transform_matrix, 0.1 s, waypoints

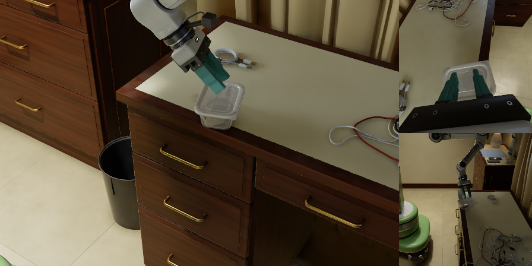R 565 -348 94, 22 -62 -76, -94 -34 0, 35. Camera -319 -884 760, 65 44 -62, 55 -83 -1
matrix: 0.254 -0.942 0.221 0.565 -0.713 -0.337 -0.615 -0.348 0.654 -0.001 -0.757 0.094; gripper: 0.035

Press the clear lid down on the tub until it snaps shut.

matrix: 0.258 -0.942 0.216 0.564 -0.715 -0.337 -0.612 -0.342 0.649 0.003 -0.760 0.108; gripper: 0.061
